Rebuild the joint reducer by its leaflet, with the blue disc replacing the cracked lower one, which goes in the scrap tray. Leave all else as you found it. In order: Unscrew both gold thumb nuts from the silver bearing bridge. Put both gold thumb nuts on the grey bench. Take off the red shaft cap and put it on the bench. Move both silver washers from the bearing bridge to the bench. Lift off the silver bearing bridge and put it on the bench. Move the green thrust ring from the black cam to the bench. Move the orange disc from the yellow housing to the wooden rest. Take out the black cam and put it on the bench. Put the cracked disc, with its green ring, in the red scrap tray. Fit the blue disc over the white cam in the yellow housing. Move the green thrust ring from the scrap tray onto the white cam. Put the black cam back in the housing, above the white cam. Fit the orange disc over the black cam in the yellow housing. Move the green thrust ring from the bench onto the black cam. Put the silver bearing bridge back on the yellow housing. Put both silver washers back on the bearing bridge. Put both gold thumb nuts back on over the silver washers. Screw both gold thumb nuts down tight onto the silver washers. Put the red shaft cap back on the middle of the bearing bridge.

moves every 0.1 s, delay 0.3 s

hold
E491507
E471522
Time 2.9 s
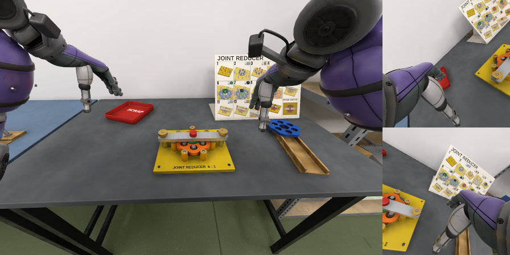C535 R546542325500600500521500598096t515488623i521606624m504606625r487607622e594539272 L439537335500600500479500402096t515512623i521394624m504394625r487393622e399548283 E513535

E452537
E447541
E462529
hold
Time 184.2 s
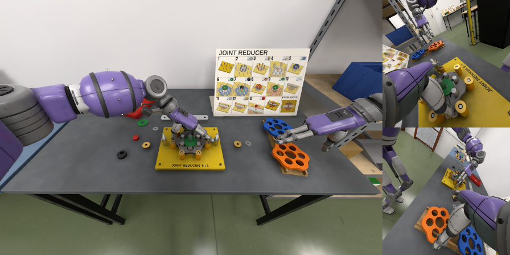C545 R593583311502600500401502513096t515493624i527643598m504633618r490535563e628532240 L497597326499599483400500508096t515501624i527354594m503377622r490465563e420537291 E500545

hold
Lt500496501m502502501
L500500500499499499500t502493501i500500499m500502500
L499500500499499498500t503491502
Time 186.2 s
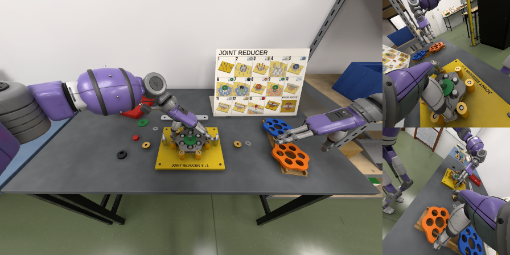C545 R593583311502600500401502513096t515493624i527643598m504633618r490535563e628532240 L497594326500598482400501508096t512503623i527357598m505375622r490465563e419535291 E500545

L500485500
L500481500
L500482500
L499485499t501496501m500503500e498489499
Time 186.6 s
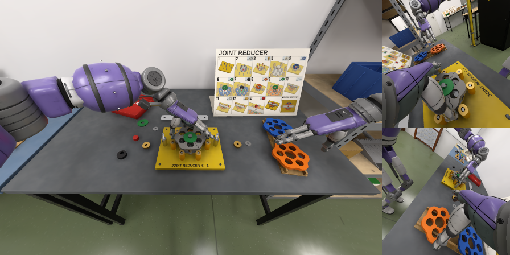C545 R593583311502600500401502513096t515493624i527643598m504633618r490535563e628532240 L497589326500598482400501508096t514503623i527358599m504375622r490465563e419533291 E500545

L500491499t502493502m500504500
L500497500t502490503m500506501
Lt502486503m500509503
Lt500484502m500512505
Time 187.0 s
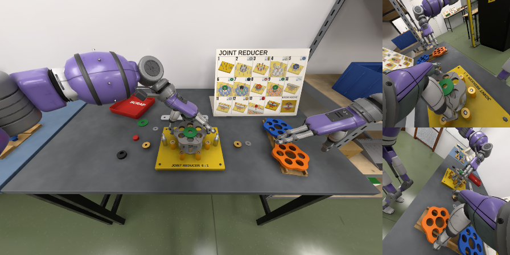C545 R593583311502600500401502513096t515493624i527643598m504633618r490535563e628531240 L497582326500598483400501508096t515503624i527358599m504374621r490465563e418529291 E500545

Lt499483500m501516507
hold
hold
hold
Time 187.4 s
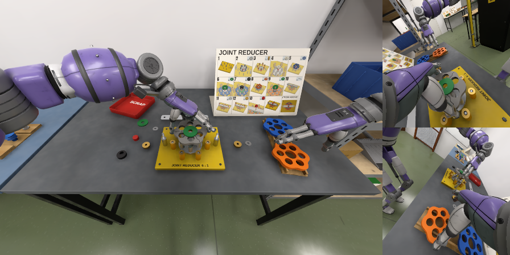C545 R593583311502600500401502513096t515493624i527643598m504633618r490535563e628531240 L497582326500598482400501508096t517501625i527358599m503373619r490465563e419529291 E500545

L499496502
L497493504500499500500
L493491507500494500500
L487492511500488500500
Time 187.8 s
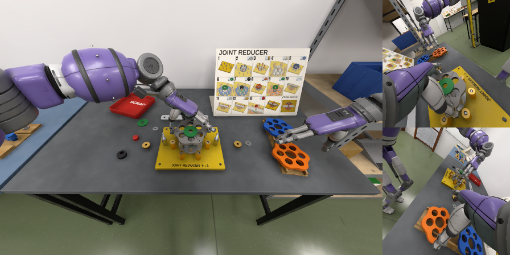C545 R593583311502600500401502513096t515493624i527643598m504633618r490535563e628531240 L497582326500598482400501508096t517501624i527358599m503373620r490465563e419529291 E500545

L482495515500484500500
L479498518500482500500
L478499520500480500500
L476499521500479500500e485495490
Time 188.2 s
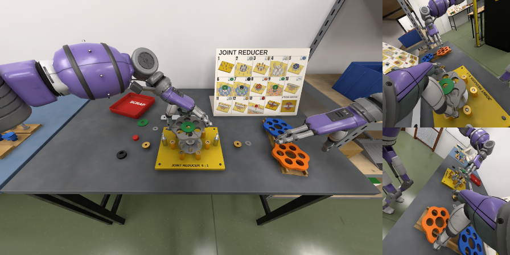C545 R593583311502600500401502513096t515493624i527643598m504633618r490535563e627531240 L493579330502598482400501496096t517501624i526358599m503373620r490465563e414527289 E500545

L475499522500479500500e487494491
L475499522500479500500e488494491
L476500520500480500500e489494491
L477499519500481500500
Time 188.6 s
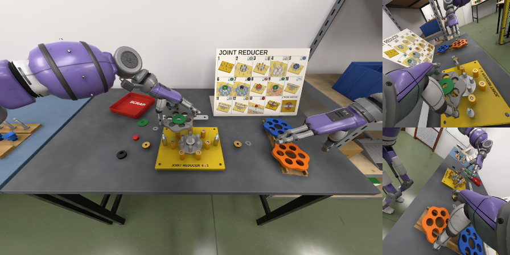C545 R593583311502600500401502513096t515493624i527643598m504633618r490535563e628531240 L482578340508598483407501463096t517501624i526358599m503373620r490465563e408525284 E500545

L477501519500481500500
L476503521500480500500
L475504522500479500500
L476505521500479500500
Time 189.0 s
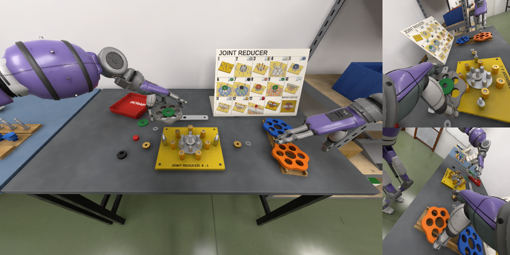C545 R593583311502600500401502513096t515493624i527643598m504633618r490535563e628532240 L473579347512598485420501440096t517501624i526358599m503373620r490465563e404524281 E500545

L475506521500479500500
L475506521501479500500e498494498
L475507521501479500500e500492499
L476506521500479500500
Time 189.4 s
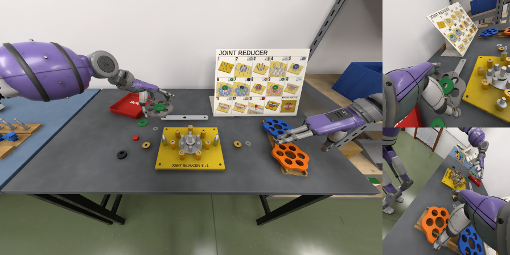C545 R593583311502600500401502513096t515493624i527643598m504633618r490535563e628532240 L461581358517598490445500416096t517501624i526358599m503373620r490465563e402524279 E500545

L477506520500480500500
L477508519500480500500
L477507520501480500500
L476506521501480500500
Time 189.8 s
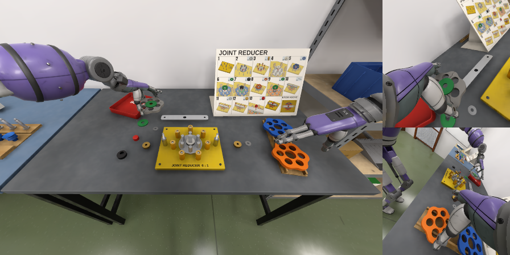C545 R593583311502600500401502513096t515493624i527643598m504633618r490535563e628532240 L452583365519598494470500405096t517501624i526358599m503373620r490465563e403521280 E500545

L477506521500480500500
L477507521500479500500
L477507520500480500500e514498510
L478505518500481500500e513501509
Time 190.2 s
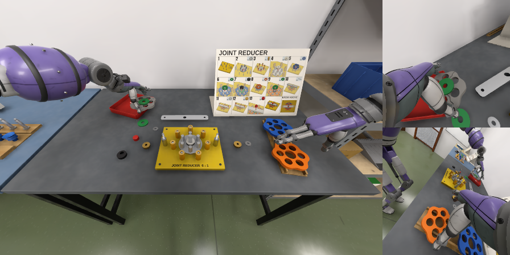C545 R593583311502600500401502513096t515493624i527643598m504633618r490535563e628532240 L441586374521598501499501400096t517501624i526358599m503373620r490465563e406521282 E500545

L481504517500482500500e511509508
L483505515500484501500
L487503512501488501500
L492501507501493500500
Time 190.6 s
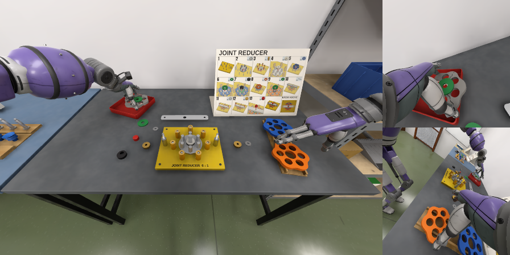C545 R593583311502600500401502513096t515493624i527643598m504633618r490535563e627531240 L432589382520598506529500404096t517501624i526358599m503373620r490465563e411523286 E500545

L496500503500497500500
hold
hold
hold
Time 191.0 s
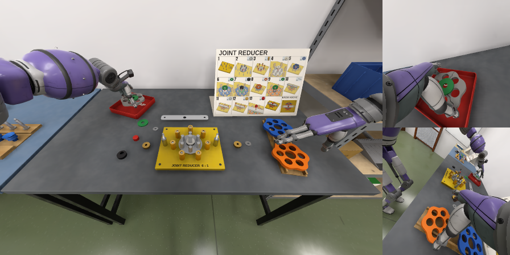C545 R593583311502600500401502513096t515493624i527643598m504633618r490535563e627532240 L427590387519598509543500410096t517501624i526358599m503373620r490465563e414525288 E500545

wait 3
L498505499501500500500
L497510499502500499500
L497513499
L499513500
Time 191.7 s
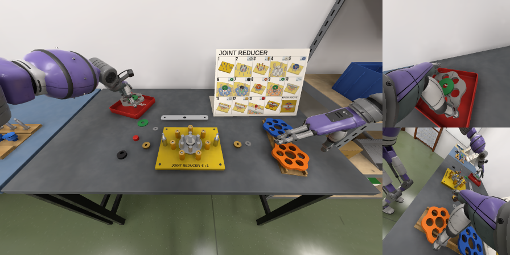C545 R593583311502600500401502513096t515493624i527643598m504633618r490535563e628532240 L427590387519598509543500410096t517501624i526358599m503373620r490465563e414525288 E500545

L500513499
L500511499
L499509499
L499508500
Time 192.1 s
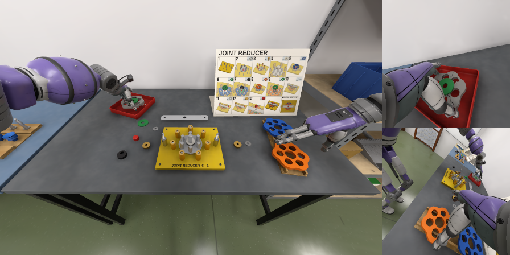C545 R593583311502600500401502513096t515493624i527643598m504633618r490535563e628532240 L426596387520597511543501410096t517501624i527358599m503373620r490465563e414528288 E500545

L500505501
L500504500
L500502500
L500501500
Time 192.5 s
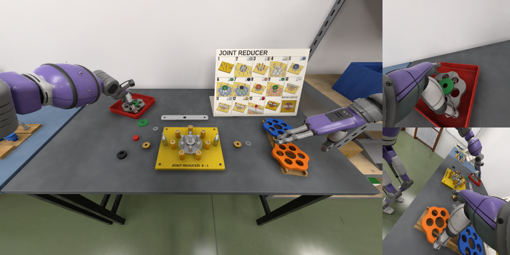C545 R593583311502600500401502513096t515493624i527643598m504633618r490535563e628532240 L426600387520597511543501410096t517501624i527358599m503373620r490465563e414530288 E500545

L501501500t498484501m501505502
Lt496484500m501508503
Lt494483500m502512505
Lt493484500m502518507
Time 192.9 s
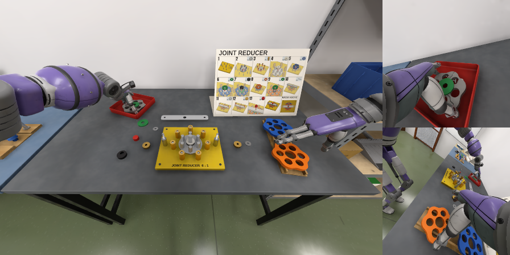C545 R593583311502600500401502513096t515493624i527643598m504633618r490535563e628532240 L426601387520597511543501410096t516501624i527358599m503372620r490465563e414531289 E500545

Lt490505499m502506503
Lt491519495m501501501
Lt495519494m500495498
Lt504517493m498488494
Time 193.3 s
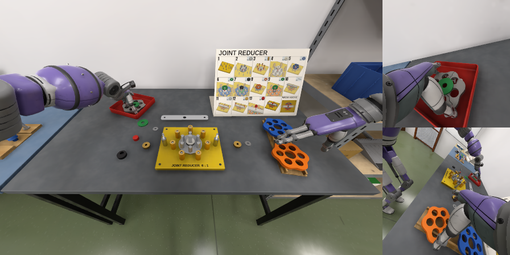C545 R593583311502600500401502513096t515493624i527643598m504633618r490535563e627532240 L426601387520597510543501410096t511501624i527358599m505372620r490465563e414531289 E500545

Lt508512494m498493496
Lt507497503m499498499
Lt504488507
Lt502486507
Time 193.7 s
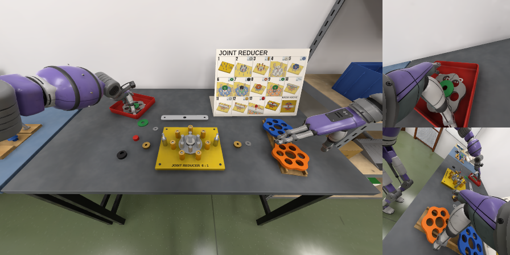C545 R593583311502600500401502513096t515493624i527643598m504633618r490535563e627532240 L426601387520597511543501410096t512525616i527358599m503364616r490465563e414531289 E500545

Lt501490504
Lm501500500
Lt501495501
Lt501494501
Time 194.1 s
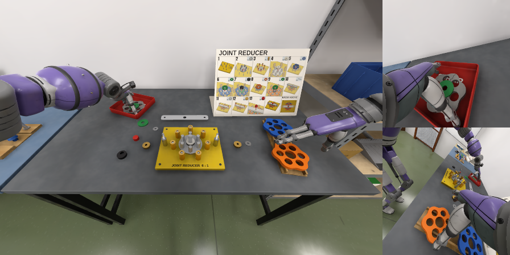C545 R593583311502600500401502513096t515493624i527643598m504633618r490535563e627532240 L426601387520597511543501410096t514510624i527358599m503365617r490465563e414531289 E500545

Lt501493500
Lt504490500
L500498500t504488499
L500495500t499491499
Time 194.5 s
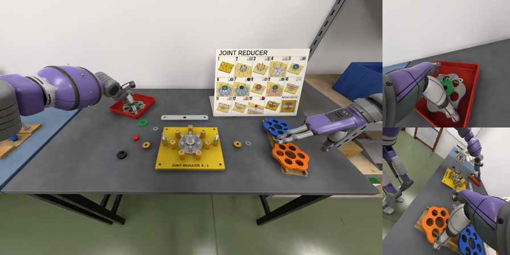C545 R593583311502600500401502513096t515493624i527643598m504633618r490535563e628532240 L426601387520597511543501410096t516504624i527358599m504365617r490465563e414531289 E500545

L500488500t497503499
L500482500t496516499e498487498
L500472500t499514500
L501467500t500507501
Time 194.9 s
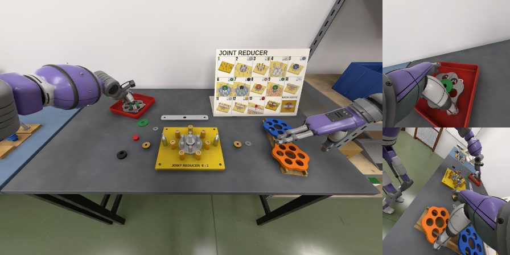C545 R593583311502600500401502513096t515493624i527643598m504633618r490535563e628532240 L426597387520597511543501410096t516498623i527357598m504365617r490465563e414530288 E500545

L501470500t499500501
L500479500t499498501
L500489500
hold
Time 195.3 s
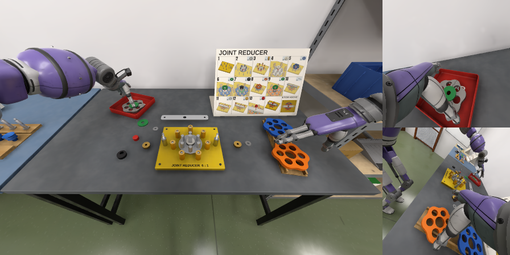C545 R593583311502600500401502513096t515493624i527643598m504633618r490535563e628531240 L426586387520597511543502410096t515509624i527357598m504365617r490465563e412523287 E500545

hold
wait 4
R500501504499504501500
R501501510499508501500
R502502520498515502500
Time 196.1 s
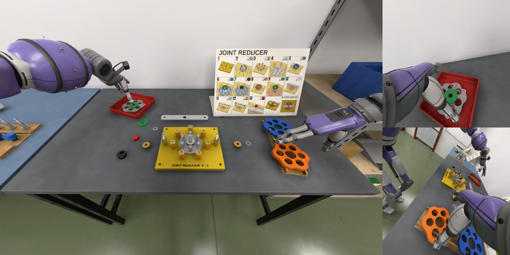C545 R593583311502600500401502513096t515493624i527643598m504633618r490535563e628531240 L426583387520597511543501410096t514507624i527357598m504365617r490465563e412521286 E500545

R503504529496523503500
R504505535496528503500 L500500501
R505505539496531503500
R505505540496532504500
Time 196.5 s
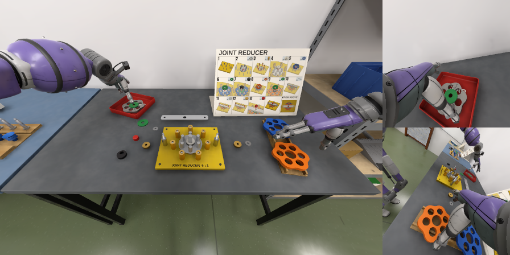C545 R594584317499600497404500529096t515493624i527643598m504633618r490535563e627532244 L426583387520597511543501410096t514507624i527357598m504365617r490465563e412521287 E500545

R505505538496531504500e494500518
R504505534496528503500e494498516
R503503529497523502500
R502503522498517502500
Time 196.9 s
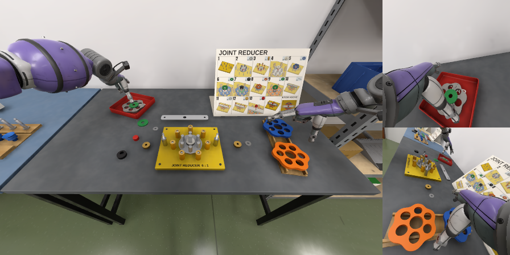C545 R595586335490599491431500572096t515493624i527643598m504633618r490535563e624533251 L426583387520597511543501410096t514507624i527357598m504365617r490465563e412522287 E500545

R501501514500511501500
R501501506
R500500502
R500500501500500500500
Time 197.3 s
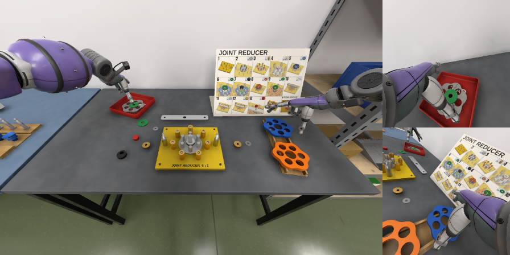C545 R596587345485598490451501587096t515493624i527643598m504633618r490535563e622533256 L426583387520597511543501410096t514507624i527357598m504365617r490465563e412522287 E500545

R500500500 L500500500
hold
hold
hold
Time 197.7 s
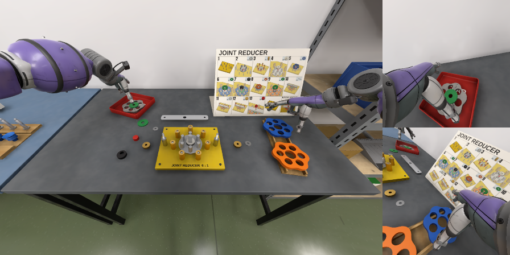C545 R596587346484598491453501588096t515493624i527643598m504633618r490535563e622533257 L426583387520597511543501410096t514507624i527357598m504365617r490465563e412522287 E500545

R500505499
R501510497500501500500
R501513497
R500513499
R500511500
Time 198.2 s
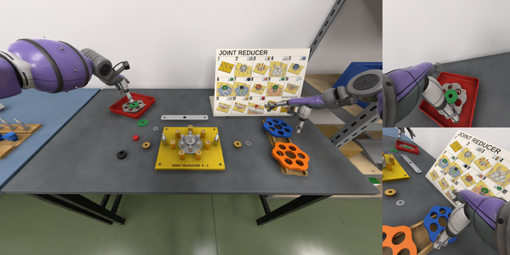C545 R596590345484598491454501589096t515493624i527643598m504633618r490535563e622534256 L426583387520597511543501410096t514507624i527357598m504365617r490465563e412522287 E500545

R500510500
R500509500
R500507501
R500506501
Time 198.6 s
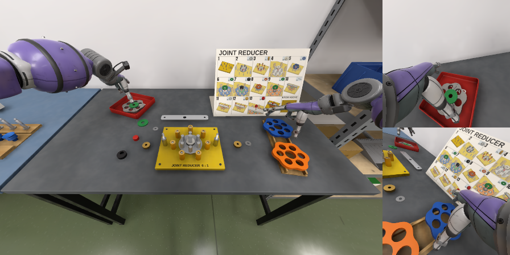C545 R596594345484598491454501589096t515493624i527643598m504633618r490535563e622535256 L426583387520597511543501410096t514507624i527357598m504365617r490465563e412522287 E500545

R500504500
R500502500
hold
hold
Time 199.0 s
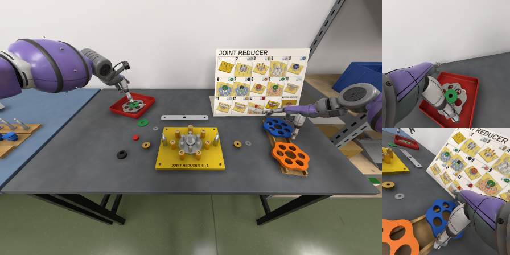C545 R596597345484598491454501589096t515493624i527643598m504633618r490535563e621536257 L426583387520597511543501410096t514507624i527357598m504365617r490465563e412522287 E500545

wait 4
Rt500507500m500492504
hold
Rt500507499
Rt501510498m500496501
Rt501511498m500494501
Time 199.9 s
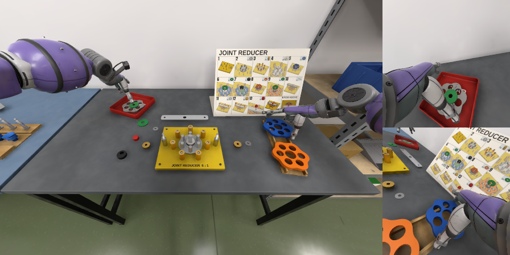C545 R596597345484598491454501589096t515497624i527643598m504628620r490535563e621536257 L426583387520597511543501410096t514507624i527357598m504365617r490465563e412522287 E500545

Rt501508498m500490502
Rt500504500m500485505
R500500500t498501502m501479508
Rt496501503m502478509
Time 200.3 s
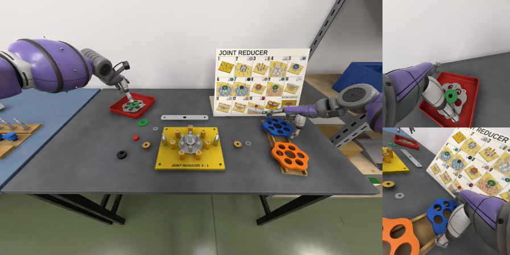C545 R596597345484598491454501589096t517502623i527643598m503630618r490535563e621536257 L426583387520597511543501410096t514507624i527357598m504365617r490465563e412522287 E500545

Rt494503502
hold
hold
hold
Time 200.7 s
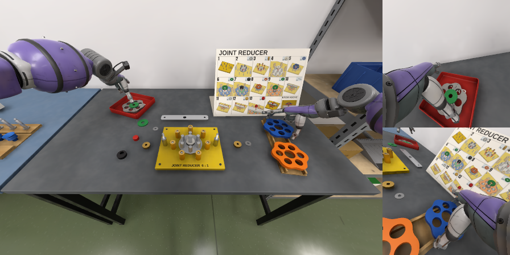C545 R596597345484598491454500589096t513492624i527643598m505621623r490535563e621536257 L426583387520597511543501410096t514507624i527357598m504365617r490465563e412522287 E500545

hold
R500500500
R500499500
R500497500
R500494500
R500491500
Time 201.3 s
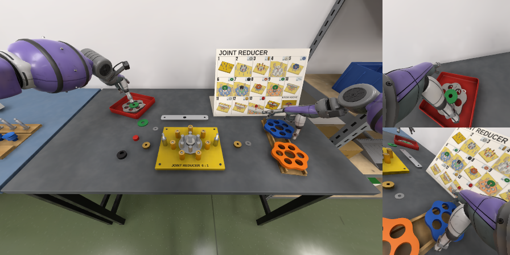C545 R596597345484598491454500589096t512491623i527643598m505620623r490535563e622536257 L426583387520597511543501410096t514507624i527357598m504365617r490465563e412522287 E500545

R500489500
R500486500
R500484500
R500484500
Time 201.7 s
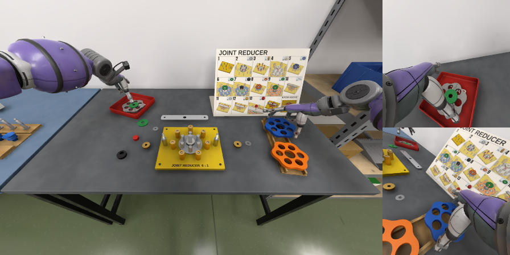C545 R596594345484598491454501589096t512491623i527643598m505620623r490535563e622535256 L426583387520597511543501410096t514507624i527357598m504365617r490465563e412522287 E500545

R500486500
R500492500
R500497500
hold
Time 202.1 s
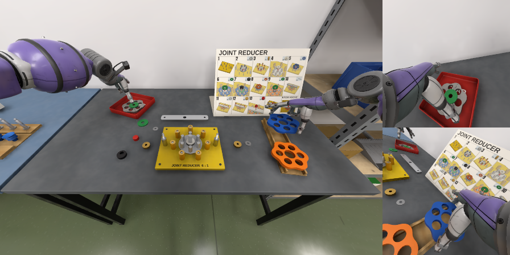C545 R596587345484598491454501589096t512491623i527643598m505620623r490535563e622534256 L426583387520597511543501410096t514507624i527357598m504365617r490465563e412522287 E500545

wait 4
R494499500500498500500e499496503
R486498498500495500500
R475496496500492500500
R466495494499489500500
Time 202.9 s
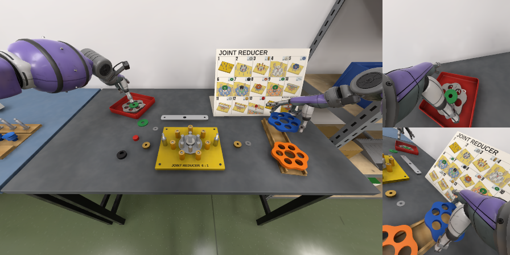C545 R596586345484598491454501589096t512491623i527643598m505620623r490535563e622533256 L426583387520597511543501410096t514507624i527357598m504365617r490465563e412521287 E500545

R459493493499485501500
R455493493500483501500
R455494492499484501500e493498514
R456493492499484501500e491496517
